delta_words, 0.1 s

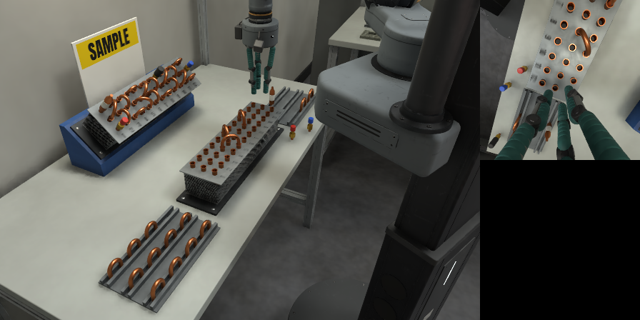R 58 513 1060, 1 100 -1, -79 0 -61, 26. Base. Camera 678, 0 60 80, 100 0 0

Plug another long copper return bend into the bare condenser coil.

R right 35 away 39 cw 6 open 4 B500500500
